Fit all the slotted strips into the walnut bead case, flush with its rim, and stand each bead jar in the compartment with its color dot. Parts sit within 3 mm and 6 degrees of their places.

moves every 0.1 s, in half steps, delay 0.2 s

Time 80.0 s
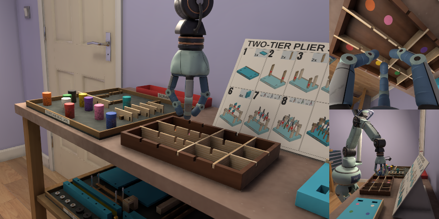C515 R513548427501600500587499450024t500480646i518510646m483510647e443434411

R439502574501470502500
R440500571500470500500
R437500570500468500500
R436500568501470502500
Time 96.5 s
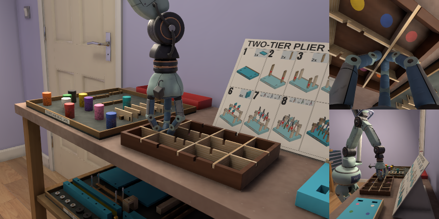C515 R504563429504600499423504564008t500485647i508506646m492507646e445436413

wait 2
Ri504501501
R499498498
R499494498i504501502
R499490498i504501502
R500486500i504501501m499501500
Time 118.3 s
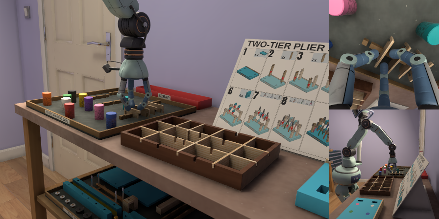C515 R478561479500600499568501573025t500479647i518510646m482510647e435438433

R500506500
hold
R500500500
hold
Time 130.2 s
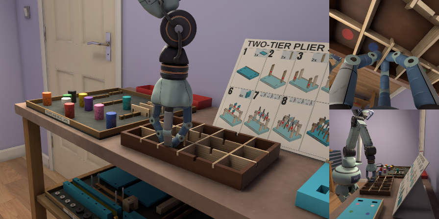C515 R505563408497600502577504436006t500487646i508507646m493506644e448437403

R500498500m498500501
hold
R500494500
R500488500
R500480500
R500476500
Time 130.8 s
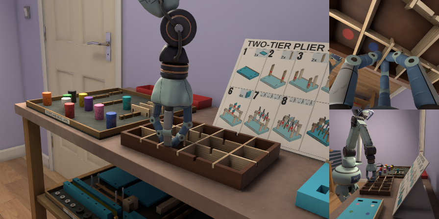C515 R505562408497600502577504436007t500487646i508506645m491507645e447436403

R500480500m500499499
Rm501500499
R500498500
hold
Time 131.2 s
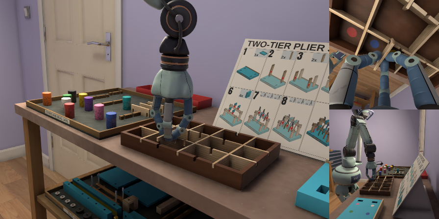C515 R505557408497600502577504436007t500486646i508506645m491506645e445434403

hold
hold
R497482508499502498500t500493500i508504501m493503501
R495464521498500496500t500491500i509504501m492503502
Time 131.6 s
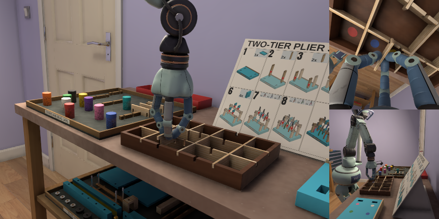C515 R505557408497600502577504436007t500486646i508506645m492507644e445434403

R490458534496492497500t500494500i508503501m492503502
R487462545496486497500
R485476550499476498500t500501500
R486492552500470500500
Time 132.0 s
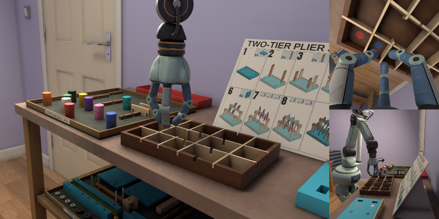C515 R504549415500600500580500440024t500479646i517510647m484510646e438430405

R485500555500466500500
R483500556500466500500
R483500556500466500500
R485502555502466499500
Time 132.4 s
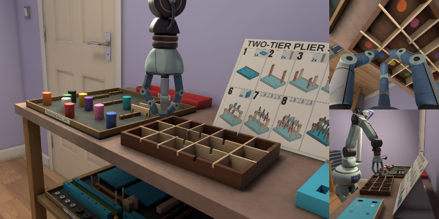C515 R500548427500600499592500462024t500480646i517510647m483510646e436429409

R484502557503466501500
R483498556501466502500
R485498555500466500500
R485500555500466500500
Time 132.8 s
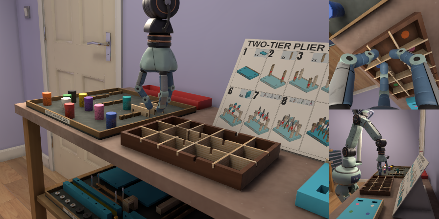C515 R497548439500600500599500487024t500480646i517510647m483510646e435430413

R485502555500466500500
R485502555500466500500
R482502554501466502500
R483500556503466501500
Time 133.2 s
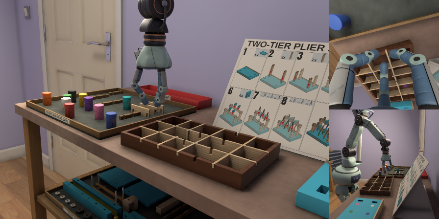C515 R494548451500600499599500513024t500480646i517510647m483510646e435431418

R483498556502466499500
R481498555500466500500
R482498554500466500500
R484498553501466502500
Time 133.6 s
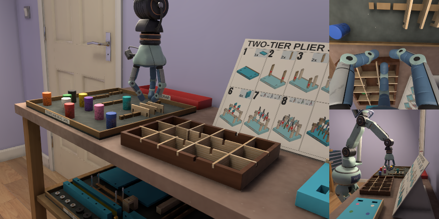C515 R490548464500600499592500538024t500480646i517510647m483510646e434433423

R485498555501466502500
R485500555500466500500
R483502556502466499500
R484506553502468499500
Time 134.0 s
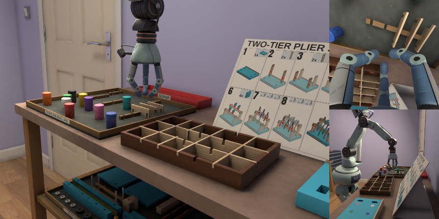C515 R486548476500600499579501561024t500480646i517510647m483510646e434435428

R488526542500478500500
R491542531500490500500
R496546518
R496538506
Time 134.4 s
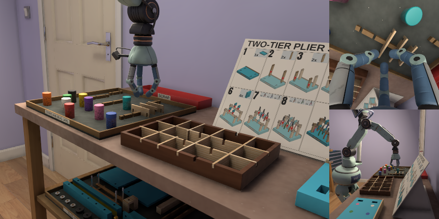C515 R484553485500600499568500573024t500480646i517510647m483510646e435439434

R498530501
R499524498
R499518498
R499512498
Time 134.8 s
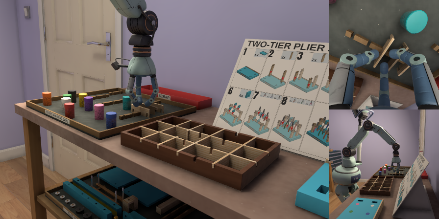C515 R483560486500600499568500573024t500480646i517510647m483510646e438442437

R500508500
R501506502
R501504502
R500502500
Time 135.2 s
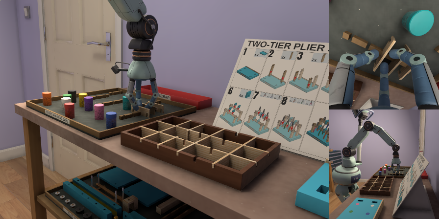C515 R483562486500600500568500573024t500480646i517510647m483510646e438443437

hold
hold
Rt500504500i496497500m504498500
hold
Rt500504500i496497500m504498500
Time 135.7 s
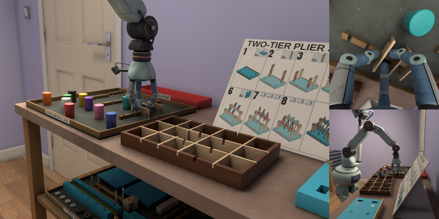C515 R483562486500600500568500573022t500481646i517510647m484510646e438443437

Rt500504500i495497500m504497500
Rt500504500i495498500m504497500
Rt500504500i495498500m504497500
Rt500505500i495497500m504497500
